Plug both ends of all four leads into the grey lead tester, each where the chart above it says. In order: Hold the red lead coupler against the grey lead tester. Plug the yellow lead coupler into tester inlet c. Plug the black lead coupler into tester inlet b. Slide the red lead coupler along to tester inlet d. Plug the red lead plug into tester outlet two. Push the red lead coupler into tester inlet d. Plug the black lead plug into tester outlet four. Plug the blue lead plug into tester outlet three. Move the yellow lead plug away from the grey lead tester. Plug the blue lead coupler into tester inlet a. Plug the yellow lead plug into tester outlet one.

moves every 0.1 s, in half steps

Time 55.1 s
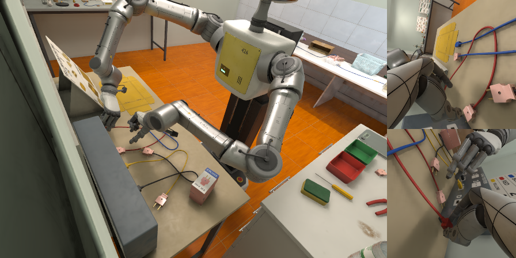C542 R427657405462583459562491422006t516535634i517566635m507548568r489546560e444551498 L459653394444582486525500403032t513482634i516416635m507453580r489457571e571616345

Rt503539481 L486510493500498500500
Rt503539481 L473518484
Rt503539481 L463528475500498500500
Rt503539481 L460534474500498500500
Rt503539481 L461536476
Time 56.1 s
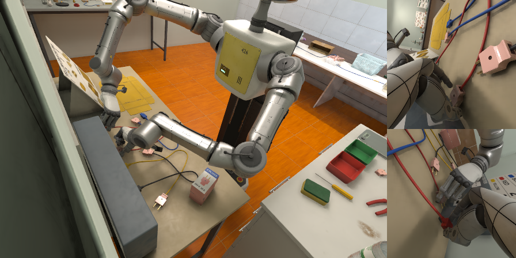C542 R427657405462583459562491422006t516535634i517566635m507548568r489546560e444551498 L446669387445582485527501404032t513482634i516416635m507453580r489457571e563620351

Rt503539481
Rt503539481
Rt503539481
Rt503539481
Rt503539481
Rt503539481
Rt503539481 L502498499
Rt503539481
Rt503539481
Rt503539481
Rt503539481
Rt503539481 Lt500498500i500502500
Rt503539481 Lt501495500i500505500
Rt503539481
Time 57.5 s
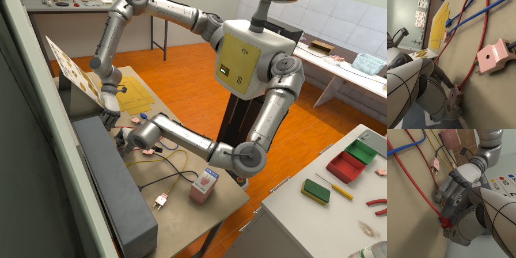C542 R427657405462583459562491422006t516535634i517566635m507548568r489546560e444551498 L446670387445582485527500404027t514479634i516419635m507453580r489457571e563621351

Rt503539481 Lt501495500i500505500
Rt503539481 Lt501496500i500505500
Rt503539481 Lt501496500i500505500
Rt503539481 Lt501496500i500505500
Rt503539481 Lt501495500i500505500
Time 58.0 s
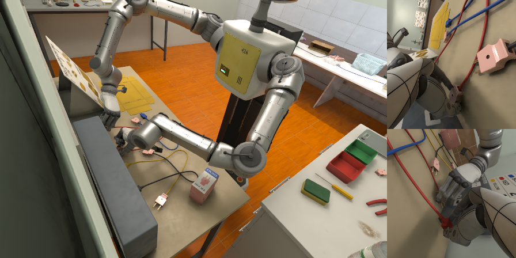C542 R427657405462583459562491422006t516535634i517566635m507548568r489546560e444551498 L446670387445582485527500404019t515474634i516425635m507453580r489457571e563621351

Rt503539481 Lt501495500i500505500
Rt503539481 Lt501493498i501507498
Rt503539481 Lt502477492i503523492m500500497r500499498
Rt503539481 Lt504462484i506537483r500500497
Rt503539481 Lt505457481i507541480m500500496r500500497
Rt503539481 Lt505458481m500500497r500500497
Rt503539481 L503496503t505459481m500500497r500500497
